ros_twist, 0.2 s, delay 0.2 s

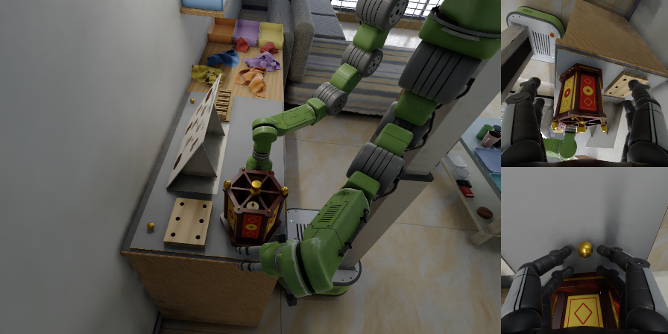R 408 101 833, 2 18 -98, -99 12 1, 37, tips 18 -26 147, 18 26 147, -18 27 147, -18 -26 147. L 383 436 1005, 11 -48 -87, 97 23 0, 126, tips 18 74 147, 18 -74 147, -18 -74 147, -18 74 147. Base. Camera 475 736 1645, -4 -68 -74, -100 -3 8

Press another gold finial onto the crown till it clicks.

right_twist: {linear: {x: 0.000, y: 0.000, z: 0.000}, angular: {x: 0.00, y: 0.00, z: 0.00}}
right_gripper: {position: 0.027}
right_thumb: {thumb_x: 0.000, thumb_y: 0.025, thumb_z: 0.000}
right_index: {index_x: 0.000, index_y: -0.022, index_z: 0.000}
right_middle: {middle_x: 0.000, middle_y: -0.025, middle_z: 0.000}
right_ring: {ring_x: 0.000, ring_y: 0.030, ring_z: 0.000}
left_twist: {linear: {x: 0.000, y: 0.000, z: 0.000}, angular: {x: 0.00, y: 0.00, z: 0.00}}
left_gripper: {position: 0.126}
left_thumb: {thumb_x: 0.000, thumb_y: 0.000, thumb_z: 0.000}
left_index: {index_x: 0.000, index_y: 0.000, index_z: 0.000}
left_middle: {middle_x: 0.000, middle_y: 0.000, middle_z: 0.000}
left_ring: {ring_x: 0.000, ring_y: 0.000, ring_z: 0.000}
cmd_vel: {linear: {x: 0.000, y: 0.000}, angular: {z: 0.00}}
